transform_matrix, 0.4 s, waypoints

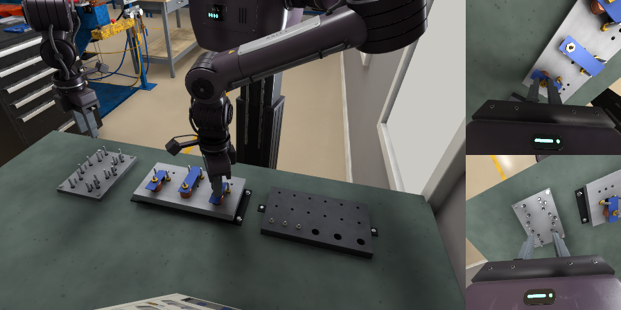R 453 -252 160, 0 0 -100, 7 100 0, 38. L 413 121 87, 0 0 -100, -73 -69 0, 16. Base. Camera 824 395 571, -69 -38 -61, -49 87 0
right matrix: -0.997 0.071 0.000 0.453 0.071 0.997 0.001 -0.252 0.000 0.001 -1.000 0.160; gripper: 0.038
left matrix: 0.687 -0.726 -0.002 0.413 -0.726 -0.687 0.001 0.121 -0.002 0.000 -1.000 0.087; gripper: 0.016
base: 0.000 0.000 0.000

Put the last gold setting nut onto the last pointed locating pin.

right matrix: -0.997 0.071 0.000 0.454 0.071 0.997 0.000 -0.252 0.000 0.000 -1.000 0.160
left matrix: 0.688 -0.726 -0.002 0.411 -0.726 -0.688 0.002 0.120 -0.002 0.000 -1.000 0.081; gripper: 0.011
